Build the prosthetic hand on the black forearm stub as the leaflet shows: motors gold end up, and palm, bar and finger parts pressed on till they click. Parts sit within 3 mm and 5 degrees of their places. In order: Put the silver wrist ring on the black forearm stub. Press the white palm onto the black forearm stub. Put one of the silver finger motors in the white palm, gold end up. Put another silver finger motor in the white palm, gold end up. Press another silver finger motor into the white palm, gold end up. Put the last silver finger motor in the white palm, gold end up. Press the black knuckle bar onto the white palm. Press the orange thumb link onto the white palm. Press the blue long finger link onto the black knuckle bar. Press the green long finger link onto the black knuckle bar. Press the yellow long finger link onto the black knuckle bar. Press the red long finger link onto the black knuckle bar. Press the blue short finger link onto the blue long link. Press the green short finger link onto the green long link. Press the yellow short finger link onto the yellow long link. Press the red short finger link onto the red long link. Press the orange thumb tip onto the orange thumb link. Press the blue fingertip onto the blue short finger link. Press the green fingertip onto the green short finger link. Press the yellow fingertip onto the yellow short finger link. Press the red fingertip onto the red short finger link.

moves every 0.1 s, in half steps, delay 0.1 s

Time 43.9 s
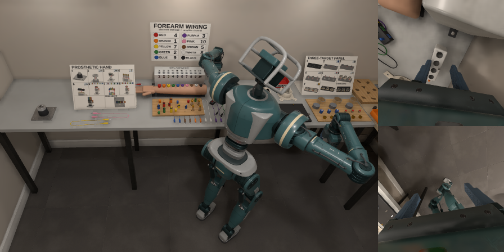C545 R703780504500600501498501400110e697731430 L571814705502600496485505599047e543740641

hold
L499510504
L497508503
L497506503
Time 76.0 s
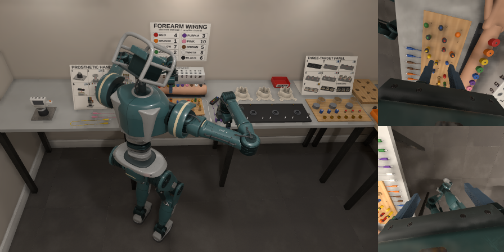C545 R568780533500600501530500405110e585731461 L491793630500600500494500600036e416735624

B521463501
B520464501
B519465501
B518468500
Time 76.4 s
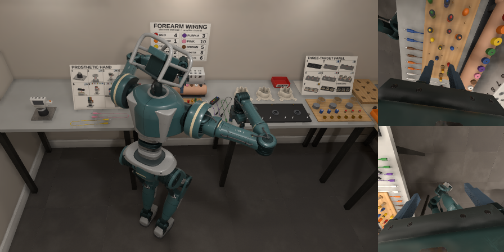C545 R586780534500600500530500405110e603731462 L509794630500600500494500600036e434735624

B516471500
B514474501
B512478501
B510483500
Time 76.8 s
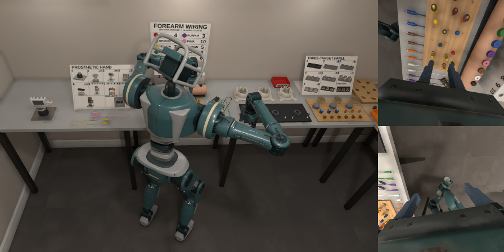C545 R601780535500600500530500405110e618731462 L523794631500600500494500600036e448735624

B507487500
B504492500
hold
hold
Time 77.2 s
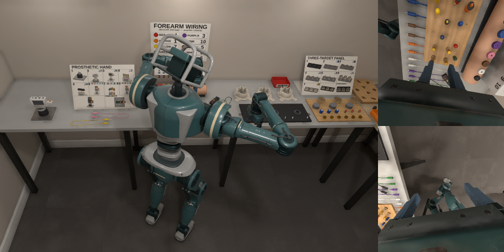C545 R608780535500600500530500405110e625731462 L530794631500600500494500600036e455735625

hold
hold
hold
L499508496500500500496
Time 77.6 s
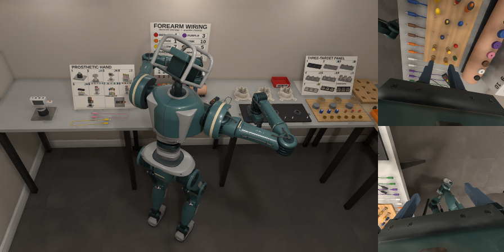C545 R607780535500600501530500405110e625731462 L530794631500600500494500600036e455735625

L497516491
L496526487
L496532484
L494538480500502500500
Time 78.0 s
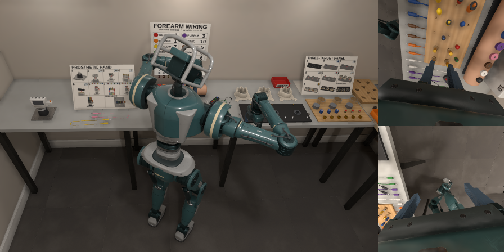C545 R607780535500600501530500405110e625731462 L529797629500600500494500600032e454737624

L493542479
L494546480
L496548482
L497544489
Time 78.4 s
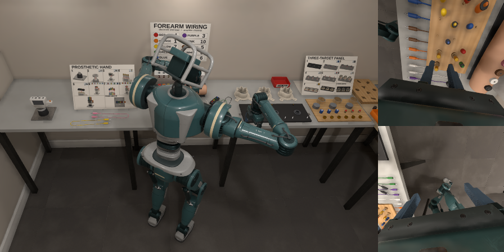C545 R607780535500600501530500405110e625731462 L528806625500600500495500600032e454741624

L497540494
L499532499
L501524499
L503512500
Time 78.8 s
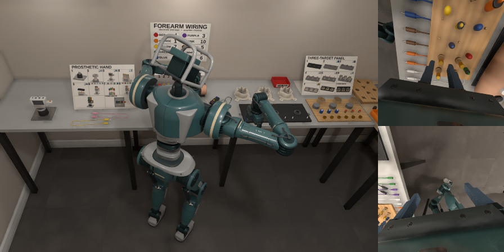C545 R607780535500600501530500405110e625731462 L527814623500600500495500600032e454745623

hold
hold
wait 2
L500500500500500500496
L500502500
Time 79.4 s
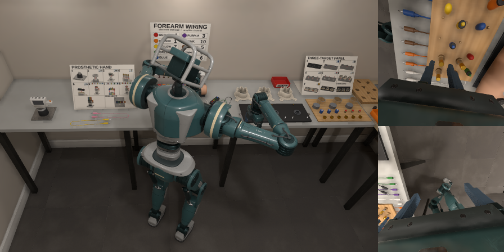C545 R607780535500600501530500405110e625731462 L528816623500600500495500600032e454746623

L500506500
L501508501
L501510501
L500510500
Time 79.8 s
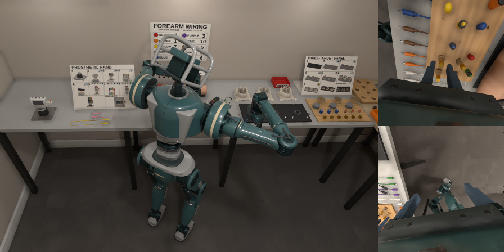C545 R607780535500600501530500405110e625731462 L528817623500600500495500600028e454746623

L500510500
L501510501
L500510500
L499512501
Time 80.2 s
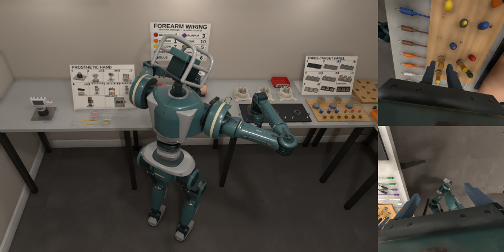C545 R607780535500600501530500405110e625731462 L528819624500600500495500600028e455748623

L499512501
L500510500
L500508500
L500506503
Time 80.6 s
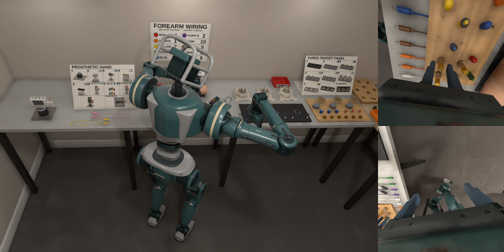C545 R607780535500600501530500405110e625731462 L528821624500600500495500600028e455749623

L500504503
hold
hold
hold
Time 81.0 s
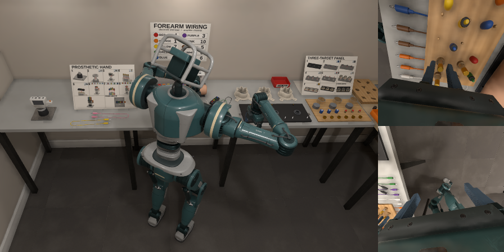C545 R607780535500600501530500405110e625731462 L528822624500600500495500600028e455749623

L500500500500500500472
hold
hold
hold
hold
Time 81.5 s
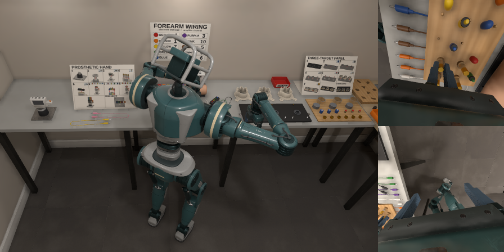C545 R607780535500600501530500405110e625731462 L528822624500600500495500600013e455749623

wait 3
L500496500
L501492499
L500486500
L499484499
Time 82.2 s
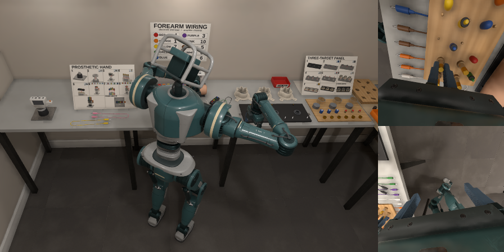C545 R607780535500600501530500405110e625731462 L528821624500600500495500600013e455749623

L497482500
L500482500
L500486500
L501492499
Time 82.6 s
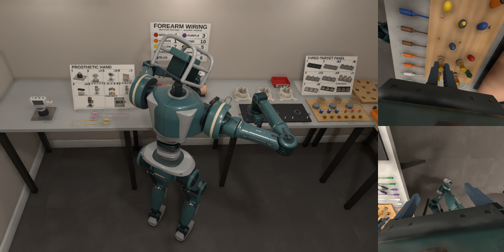C545 R607780535500600501530500405110e625731462 L528818624500600500495500600013e454747623

L501496499
hold
hold
hold
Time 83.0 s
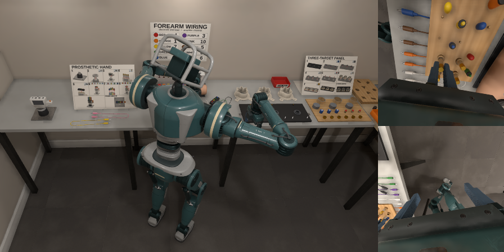C545 R607780535500600501530500405110e625731462 L528817624500600500495500600013e454747623

L500484500
L499466499
L493446499
L486434500
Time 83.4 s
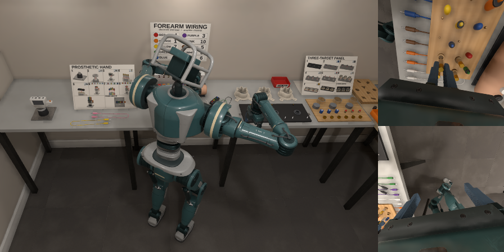C545 R607780535500600501530500405110e625731462 L528812623500600500495500600013e454745623

L466430503
L443436505
L422452507
L409470505
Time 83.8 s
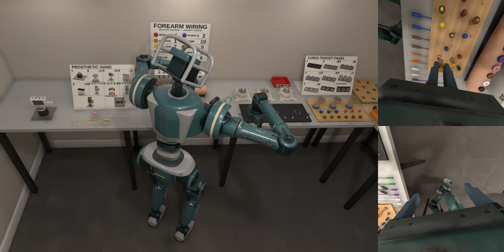C545 R607780535500600501530500405110e625731462 L519798624501600500495500600013e446738624

L407478505
L408480506e410480474
L408480504
L407482502
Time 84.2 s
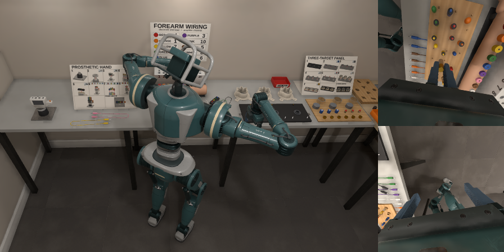C545 R607780535500600501530500405110e625730462 L499793626501600500495500600013e426735620

L407482502
L409480505
L408480506
L408482504
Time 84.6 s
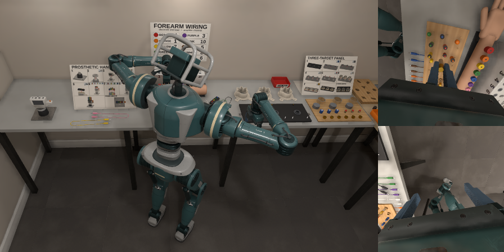C545 R607780535500600501530500405110e625730462 L479789626500600500495500600013e408732611

L408484501
L408484501
L408484501
L407486499
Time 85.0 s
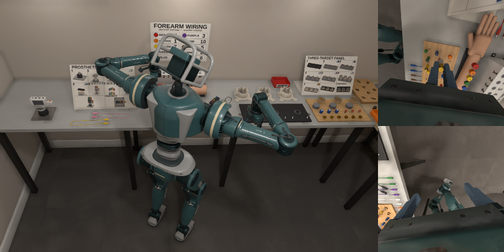C545 R607780535500600501530500405110e625730462 L459785627500600500495500600013e393731597

L407484499
L405484498e458504423
L405488495
L405492492
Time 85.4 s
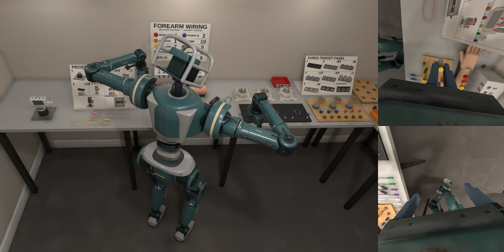C545 R607780535500600501530500405110e625731462 L439782627500600500495500600013e382730580

L405492492e474502428
L405492492
L408494492
L407496491e489504443
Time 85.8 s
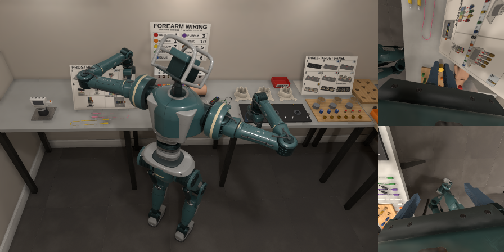C545 R607780535500600501530500405110e625731462 L419780625501600500495500600013e377731565

L408494490
L408494487
L408496484
Re500498500 L408496481e497506458
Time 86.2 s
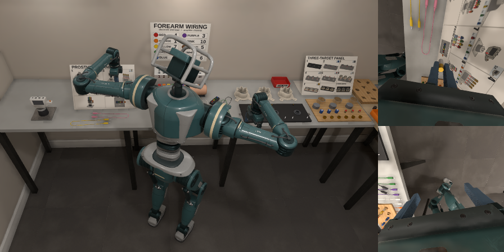C545 R607780535500600501530500405110e625732462 L399779623500600500495500600013e375731553

L408496478
L407498477
L407498474
L408496473500498500500e502500473
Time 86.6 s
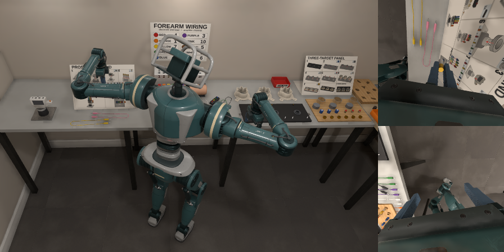C545 R607780535500600501530500405110e625731462 L379779618501600500495500600013e375732544

L410498471
L413500468
Re500498500 L414502467e502502484
L414502467
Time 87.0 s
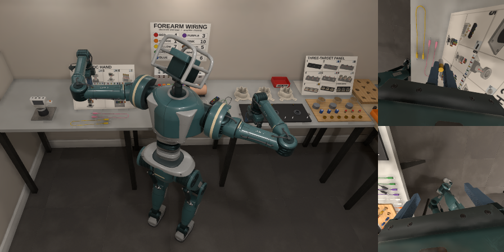C545 R607780535500600501530500405110e625731462 L360778611501600500494500600013e375731539

L420500467
L428500470499498501500
L445500476
L462502484
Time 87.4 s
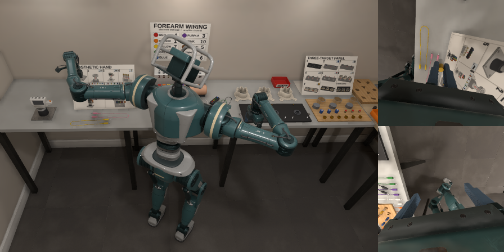C545 R607780535500600501530500405110e625731462 L343778605501600500493501600013e375731538

L480500491
hold
hold
hold
B499501500
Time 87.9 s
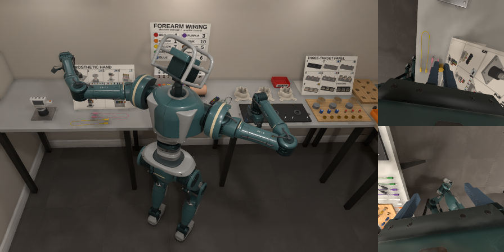C545 R607780535500600501530500405110e625731462 L340779603500600499493501600013e375730538

B497505500
B495510500
B492514500
B490519500
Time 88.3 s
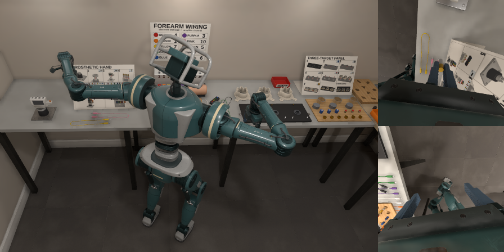C545 R604780535500600501530500405110e623731462 L337778603500600499493501600013e373730538

B487523500
B485527500
B484530500
B482533500
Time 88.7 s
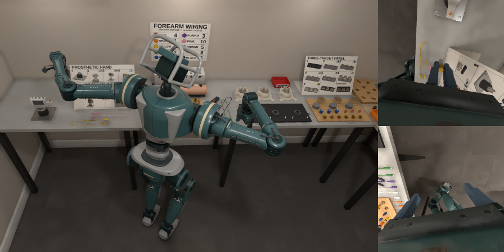C545 R593780534500600501530500405110e612731462 L325779603500600499493501600013e362730537

B481535500
B480537500
B479538500
B479538499
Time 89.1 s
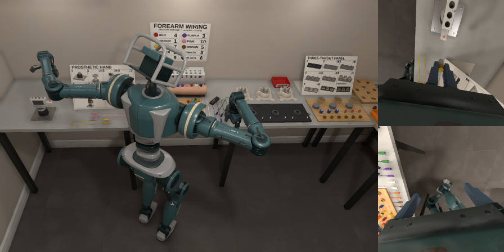C545 R575780534500600501530500405110e595731462 L307779602501600499493501600013e346730537

B480537499
B480536500
B481534500
B482532500
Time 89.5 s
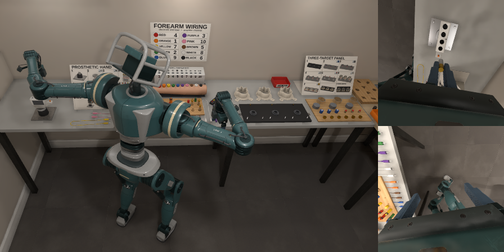C545 R557780533500600500530500405110e577731461 L289779602501600499493501600013e327730537

B484529500
B486526500
B488522500
B490518500
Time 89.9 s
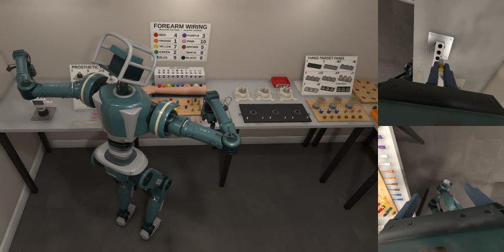C545 R543780533500600501530500405110e562731460 L275779602501600499493501600013e313730536

B493513500
B496508500
hold
hold
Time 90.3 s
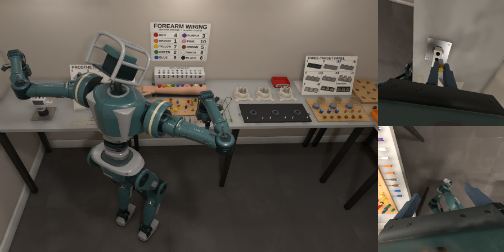C545 R537780533500600501530500405110e555731460 L270779602501600499493501600013e306730536

hold
hold
hold
L500506497
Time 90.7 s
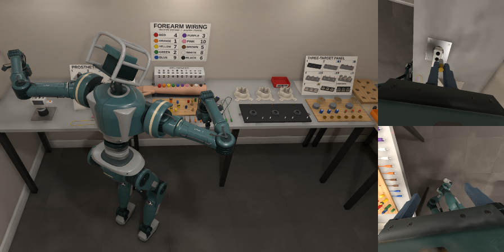C545 R538780533500600501530500405110e555731460 L270779602501600499493501600013e306730536

L500512494
L499520490
L499524487
L499528490500498500500
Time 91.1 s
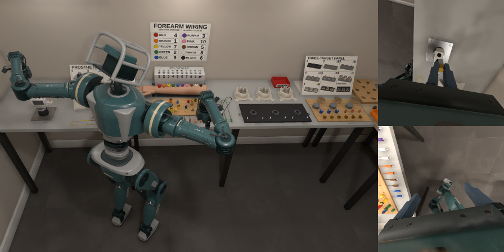C545 R538780533500600501530500405110e555731460 L270782600500600499493501600013e306731535

L499528493
L499524496
L500518497
L500510500
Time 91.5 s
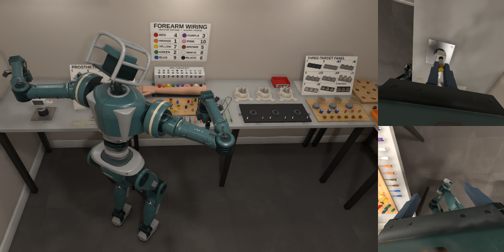C545 R538780533500600501530500405110e555731460 L270787599501600499493501600013e306732534

hold
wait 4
L500502500
L500504500
L500508500
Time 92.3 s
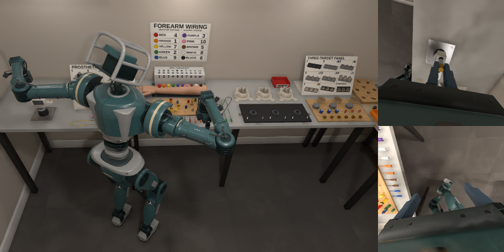C545 R538780533500600501530500405110e555731460 L270788599500600499493501600013e306732534

L500510500
L499510499
L499510499
L500510500
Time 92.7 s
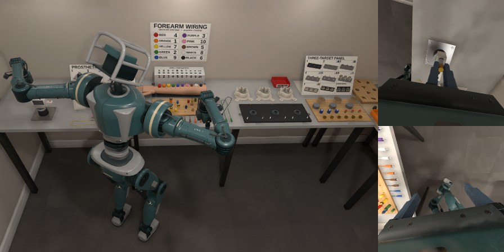C545 R538780533500600501530500405110e555731460 L270790599501600499493501600013e306733534

L501510501
L501512501e501512499
L500512500
L499510499
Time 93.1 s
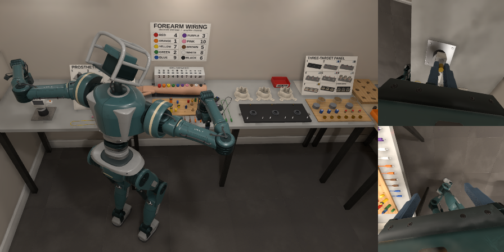C545 R538780533500600501530500405110e555731460 L270792599500600499493501600013e306734534

L499510499
L500510500
L501510501
L501510501
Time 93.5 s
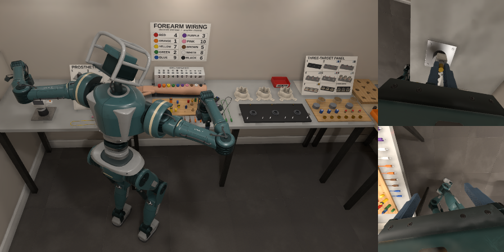C545 R538780533500600501530500405110e555731460 L269795599501600499493501600013e306735534

L500510500
L499510499
L500508500
L500506500
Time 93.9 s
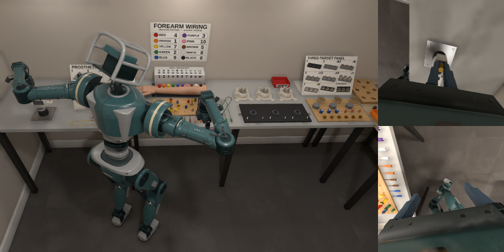C545 R538780533500600501530500405110e555731460 L269797599500600499493501600013e306736534

hold
hold
hold
L500500500500500500516
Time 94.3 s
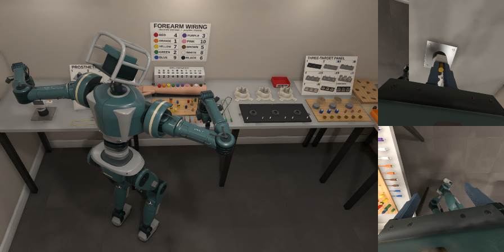C545 R538780533500600501530500405110e555731460 L269798599501600499493501600013e306736534

hold
hold
hold
hold
